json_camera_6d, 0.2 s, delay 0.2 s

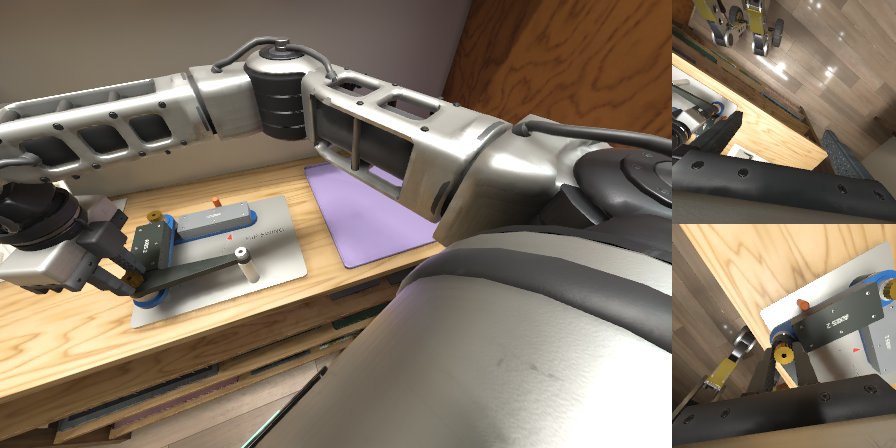R -313 82 352, 0 64 77, -8 -76 64, 25. L -404 123 4, 0 64 77, -74 51 -43, 110. Base. Head -42 50. Camera 436, 0 -64 -77
{"right": {"position": [-0.313, 0.082, 0.352], "rotation": [-0.997, 0.060, -0.048, -0.077, -0.765, 0.640], "gripper": 0.025}, "left": {"position": [-0.404, 0.123, 0.004], "rotation": [0.671, 0.568, -0.476, -0.742, 0.514, -0.431], "gripper": 0.110}, "base": [0.000, 0.000, 0.000], "head": [-0.734, 0.873]}

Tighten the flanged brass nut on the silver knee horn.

{"right": {"position": [-0.313, 0.082, 0.353], "rotation": [-0.701, -0.546, 0.459, 0.713, -0.537, 0.450], "gripper": 0.000}, "left": {"position": [-0.404, 0.123, 0.004], "rotation": [0.671, 0.568, -0.476, -0.742, 0.514, -0.431], "gripper": 0.110}, "base": [0.000, 0.000, 0.000], "head": [-0.733, 0.872]}
